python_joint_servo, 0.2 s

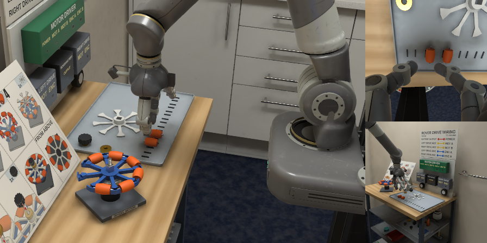R joints -2 14 -10 125 -16 48 75, 474 -78 888, -1 -9 -100, -5 -99 9, 28, tips 0 -27 176, 30 125 157, 0 24 178, -30 125 157. Torso joints 681. Camera 221 1160 1640, 11 -85 -51, -99 -16 5
arm.servo_j([-0.035, 0.247, -0.180, 2.176, -0.285, 0.843, 1.314])
arm.gripper.move(0.028)
arm.move_thumb(0.000, -0.027, 0.176)
arm.move_index(0.030, 0.125, 0.157)
arm.move_middle(0.000, 0.024, 0.178)
arm.move_ring(-0.030, 0.125, 0.157)
torso.move(0.681)

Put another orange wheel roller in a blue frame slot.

arm.servo_j([-0.017, 0.278, -0.187, 2.196, -0.262, 0.771, 1.315])
arm.move_thumb(0.000, -0.026, 0.176)
